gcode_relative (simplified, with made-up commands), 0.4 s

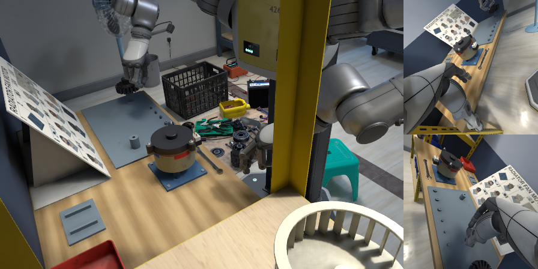R 406 -278 102, 4 -8 -100, 88 47 0, 0, tips 18 41 122, 19 61 124, 7 48 73, -11 45 65. L 428 264 68, 0 0 -100, -56 83 0, 104, tips 9 10 133, 26 -112 134, 7 -112 135, -11 -43 71. Base. Camera 901 583 553, -53 -63 -56, -72 69 -8

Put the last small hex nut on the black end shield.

T1 G91 G1 X13.5 Y42.6 Z21.3 A0.3 B-0.3 C-1.5 S0.3
T2 G91 G1 X0.0 Y0.0 Z0.0 A0.0 B0.0 C0.0 S103.1
